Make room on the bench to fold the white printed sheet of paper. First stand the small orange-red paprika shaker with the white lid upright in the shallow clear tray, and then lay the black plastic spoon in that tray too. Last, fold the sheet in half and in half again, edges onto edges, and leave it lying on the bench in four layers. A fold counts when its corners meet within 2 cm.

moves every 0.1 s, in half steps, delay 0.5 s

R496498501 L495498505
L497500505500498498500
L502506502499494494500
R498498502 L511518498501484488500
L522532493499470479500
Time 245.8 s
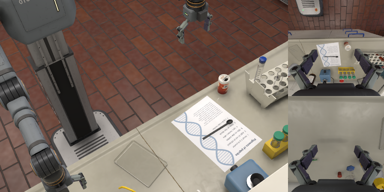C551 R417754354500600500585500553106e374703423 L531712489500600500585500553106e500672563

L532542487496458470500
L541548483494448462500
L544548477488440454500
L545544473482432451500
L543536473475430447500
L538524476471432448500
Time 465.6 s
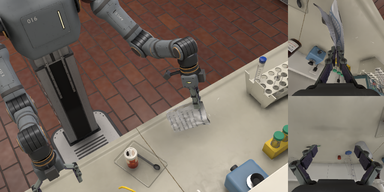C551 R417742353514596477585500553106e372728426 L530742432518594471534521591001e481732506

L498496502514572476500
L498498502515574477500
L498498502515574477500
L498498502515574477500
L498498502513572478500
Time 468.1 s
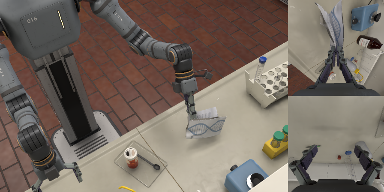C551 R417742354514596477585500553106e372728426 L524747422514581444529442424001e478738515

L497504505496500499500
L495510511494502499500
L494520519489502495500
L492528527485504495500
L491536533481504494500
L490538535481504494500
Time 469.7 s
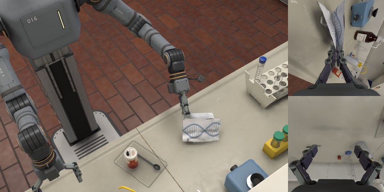C551 R417742354514596477585500553106e372728426 L520762432516564425520423439001e476740546

L495532513497490512500
L496526509499488512500
L497520505501490513500
L497512503502494509500
L498506502503496507500
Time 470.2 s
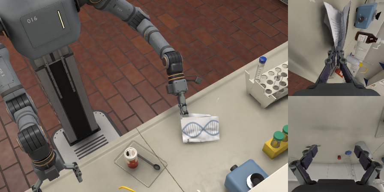C551 R417742354514596477585500553106e372728426 L519770438516560422525421445001e474738555

hold
hold
L498498502
hold
hold
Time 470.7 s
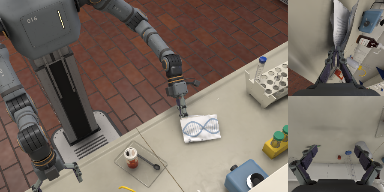C551 R417742354514596477585500553106e372728426 L519776439516561423535423447001e472740556

L498500502502498502500
L498502502505498503500
L498506500509496506500
L498510500512494509500
L498510500512494511500
L498508502508496508500
L498502502505502497500
L498496502499510487500
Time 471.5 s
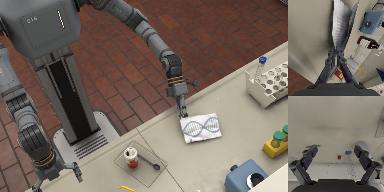C551 R417742354514596477585500553106e372728426 L519776439516563424537425446001e472740555

L498492502495516478500
L497490503493518478512
L497490503496514483500
L497492505498508491516
L496494507501504496500
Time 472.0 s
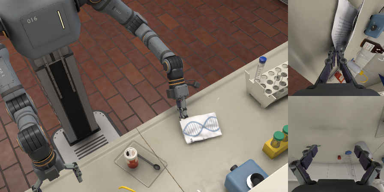C551 R417742354514596477585500553106e372728426 L519779439515569429541430442001e471742551

L495496513505504497500
L493494521507506495500
L493492529510506494504
L492488537510506494500
L490486543510508492500
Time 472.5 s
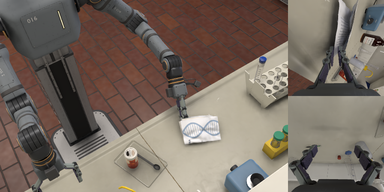C551 R417742354514596477585500553106e372728426 L519777439516565425527424440016e471741554

L489482547506508491500
L487482548504508493500
L488484544503506495500
L490486535501506496500
L493490521
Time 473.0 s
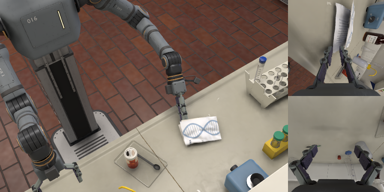C551 R417742354514596477585500553106e372728426 L518776444515568428523427436022e474737558

L493492511500502498500
hold
hold
L497498503
hold
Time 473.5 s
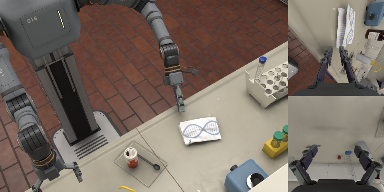C551 R417742354514596477585500553106e372728426 L516773453515569430516428432022e482723570

hold
L502498500494500499504
L509500498488498497500
L518502492479496495500
L525502487469492491500
L528502484463490490500
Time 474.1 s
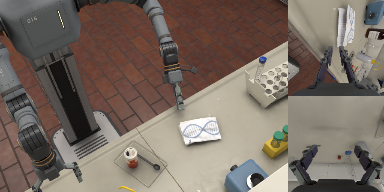C551 R417742354514596477585500553106e372728426 L516773454515569430515428432022e484719571

L530504486461490489500
L530504486463492490500
L530504486465490490500
L529502482471492491500
L524502477477492493500
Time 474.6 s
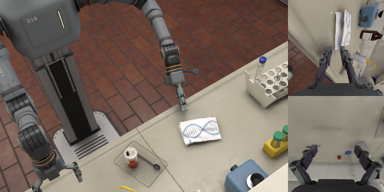C551 R417742354514596477585500553106e372728426 L519774452519559422514419442026e482721572

L519500471
L513500468
L509498469498500498500
L509498471
L506498473
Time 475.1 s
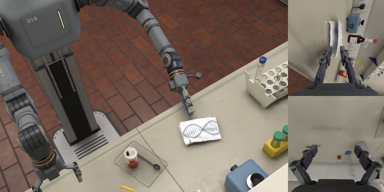C551 R417742354514596477585500553106e372728426 L526775449527537411511407465026e473732569

L506498473
L506498473
L506498475
L506496475
L505496477
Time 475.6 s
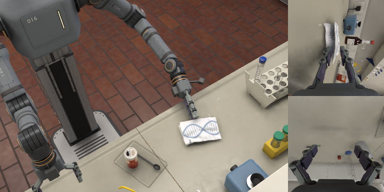C551 R417742354514596477585500553106e372728426 L529775442529532410510405469026e470739561

L505498477
L505498477
L506498475
L508496475
L506496481
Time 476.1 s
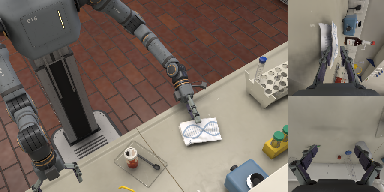C551 R417742354514596477585500553106e372728426 L531775435529532410510405469026e468743553

L503498486
hold
L498496498
hold
hold
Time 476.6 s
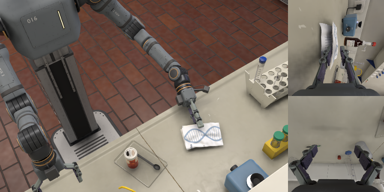C551 R417742354514596477585500553106e372728426 L533775430529532410510405469026e468745546

hold
L498498502500500500495
L497500503500500500490
L497502503
L497504503500500500494
L497504503
L498504502500500500497
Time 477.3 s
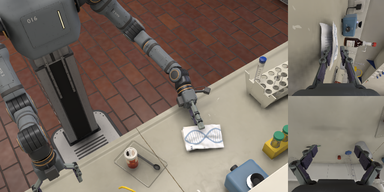C551 R417742354514596477585500553106e372728426 L533775429529532410510405469026e468745545

L498504502
L498504502500500500495
L497504503
L497506503
hold
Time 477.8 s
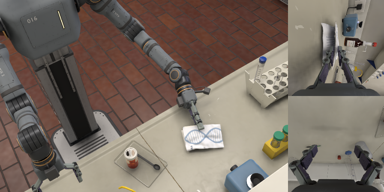C551 R417742354514596477585500553106e372728426 L533776429529533410510405469011e468745545

hold
hold
hold
L498490500504500501500
L498480500510500502500
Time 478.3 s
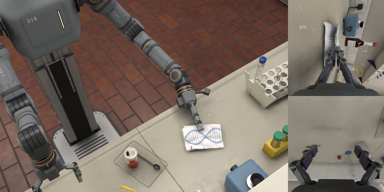C551 R417742354514596477585500553106e372728426 L533778430529533410510405469002e468745545

L497464497519500506500
L497452497529500509500
L498444500538498513500
L500438500544494516500
L500432502553486520500
L499428504560480524500
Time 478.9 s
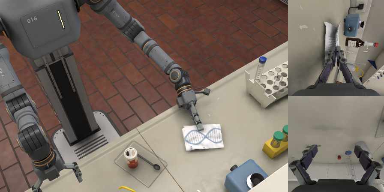C551 R417742354514596477585500553106e372728426 L533777430529535411511406467002e468745545

L499426506566474527500
L500426508567472530500
L498434510560468534500
L496444509549464536500
L492460506529454533500
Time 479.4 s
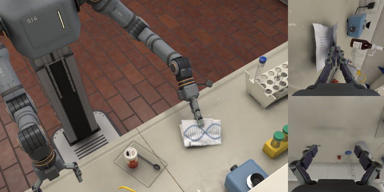C551 R417742354514596477585500553106e372728426 L533767429526559424520419444002e475742541

L493474505512448527500
L493488503499438524500
L495494503491432523500
L498496502486428524500
L498498500486426524500
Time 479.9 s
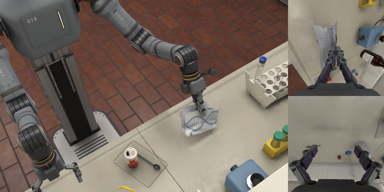C551 R417742353514596477585500553106e372728426 L534753431521590462548457424002e480736514

L498498500487426522500
L498498502487426522500
L498498502485426521500
L498498502485426521500
L498498502487428522500
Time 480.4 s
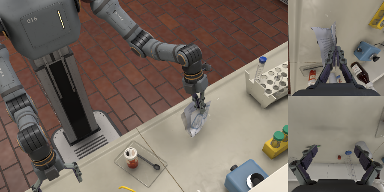C551 R417742354514596477585500553106e372728426 L533750431518594472584471453002e480732506

L498498502487430522500
L498498502487430522500
L498498502487428522500
L498496502487426522500
L498496502487426522500
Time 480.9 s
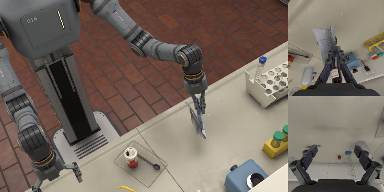C551 R417742354514596477585500553106e372728426 L533750431517594472598484507002e480732506

L498496502487426522500
L498498502487426522500
L498498502487428520500
L498498502487428520500
L498498502485428519500
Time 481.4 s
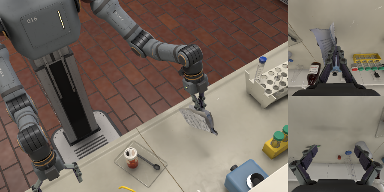C551 R417742354514596477585500553106e372728426 L533750431517595473583501556002e480732506

L498498502485428521500
L498498502485426521500
L498498502487426522500
L498498502487426522500
L498498502487430522500
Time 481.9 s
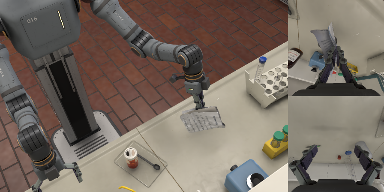C551 R417742354514596477585500553106e372728426 L533750431517595473541518589002e480732506

L497502503485442519500
L497510503486460515500
L499520504486488507500
L499528504485512501500
L499526504486524497500
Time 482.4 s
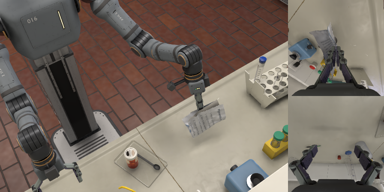C551 R417742354514596477585500553106e372728426 L533750431517595473487530595002e480732506

L499520504490522498500
L499510504494516499500
hold
L498502502
hold
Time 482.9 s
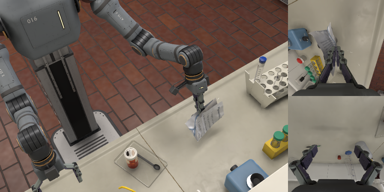C551 R417742354514596477585500553106e372728426 L533753431515593468462536585002e481733510

hold
hold
L500500498506498501500
L501506494513494505500
L505512489523490507500
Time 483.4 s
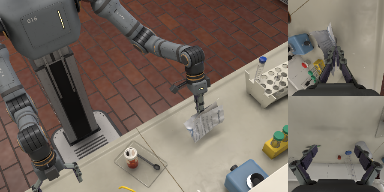C551 R417742354514596477585500553106e372728426 L533756432512592462472540587002e482734515

L505516485530488511500
L503516486529490509500
L500514492523494507500
L498514498516498504500
L498514502510500502500
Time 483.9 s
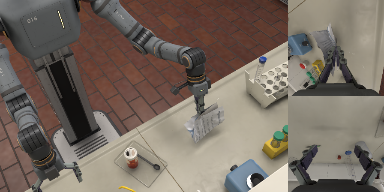C551 R417741354514596477585500553106e372728426 L534757431511593466470536588002e481734512

L498514502506500501500
L498510502504500501500
L498506500
hold
hold
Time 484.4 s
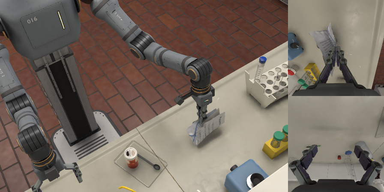C551 R417742353514596477585500553106e372728426 L535761428507598483463518591002e480728499

hold
hold
hold
hold
L498502502
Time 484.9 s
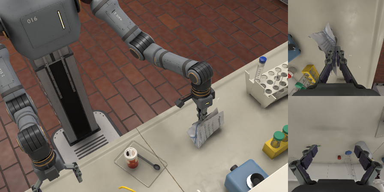C551 R417742354514596477585500553106e372728426 L535763428506599485463516592002e480727497

L498508502500500500511
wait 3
L497498503
L498502502
L500508502
L500516500
L500520498
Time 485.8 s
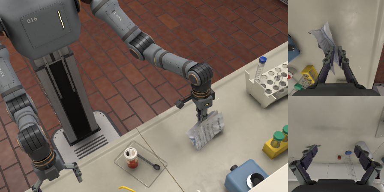C551 R417742354514596477585500553106e372728426 L535765428506599486463516592013e480727497

L498520498
L498514498
L498508500
hold
hold
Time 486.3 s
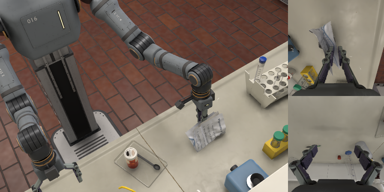C551 R417742354514596477585500553106e372728426 L535767428506599486463516592013e479727497

L497498503500500500494
L497498503500500500494
L498496502500500500494
L498496502
L498496502500500500495
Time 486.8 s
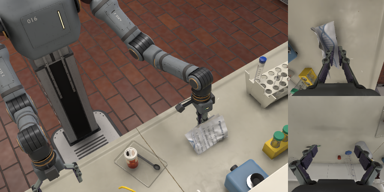C551 R417742354514596477585500553106e372728426 L535770428506599486463516592013e479727497

hold
hold
hold
hold
hold
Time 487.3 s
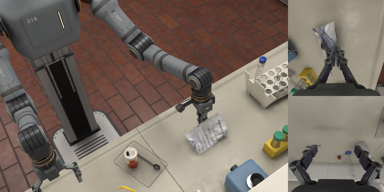C551 R417742354514596477585500553106e372728426 L535770428506599486463516592002e479727497

L494500507493498496500
L491504514483498494500
L486510526472496488500
L482512533464496486500
L479512538459496483500
L477514538455496482500
L475516537455496482500
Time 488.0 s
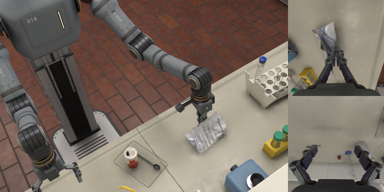C551 R417742353514596477585500553106e372728426 L535770428507598484463517591002e479728497

L476516535457496482500
L476516535461496483500
L476516534463496483500
L476518532465496484500
L479516530468496487500
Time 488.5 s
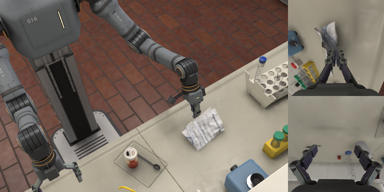C551 R417742354514596477585500553106e372728426 L532773435519589459464545582002e476740520

L482512525474496488500
L485508519479498491511
L489504512487498493500
hold
hold
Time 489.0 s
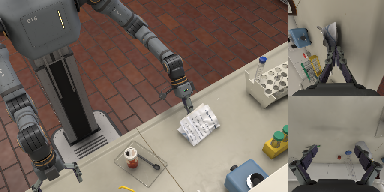C551 R417742354514596477585500553106e372728426 L527777442532570436469572563001e471742551

hold
L497498505
L496498509
L493496515
L490496518
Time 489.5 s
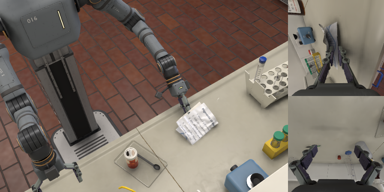C551 R417742354514596477585500553106e372728426 L525778445536562430472579555013e468741558

L487494522
L486492524
L486492528
L483488529
L482486533
L480482534
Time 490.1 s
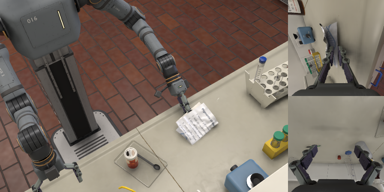C551 R417742354514596477585500553106e372728426 L524778446536562430472579555013e469740560

L479478536
L479478536
L483480531
L486486524
L491490514
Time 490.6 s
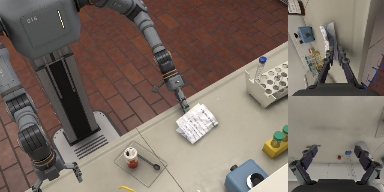C551 R417742354514596477585500553106e372728426 L521777452536562430472579555013e472733568

hold
hold
hold
hold
hold
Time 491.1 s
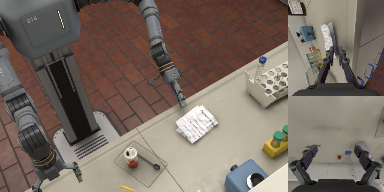C551 R417742354514596477585500553106e372728426 L518773458536562430472579555013e481718576

L496490499503498503527
L497480495511496507500
L497462487520490511500
L497452479531488515540
L497454467538484521540
L498464452543486526540
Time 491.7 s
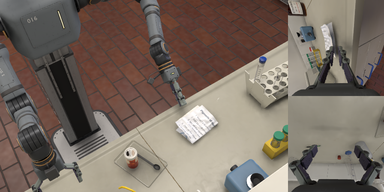C551 R417742354514596477585500553106e372728426 L518773459536562430472579555013e482716576

L500486434545486529540
L502502420549488529535
L499514412549486529500
L500518410551486530500
L501518412549486529500
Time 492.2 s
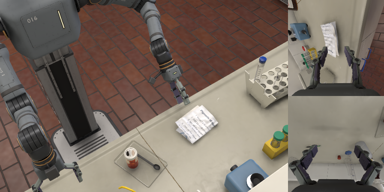C551 R417741354514596477585501553106e372728426 L518766455534577446460564565060e482724568

L502518416547488527500
L501518431540490521500
L502520447531492515500
L501520469519494508500
L501516488
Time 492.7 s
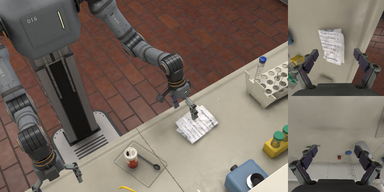C551 R417742353514596477585500553106e372728426 L520768437516597483441524577102e469742510

L498510500
L499504504500500498500
hold
hold
hold
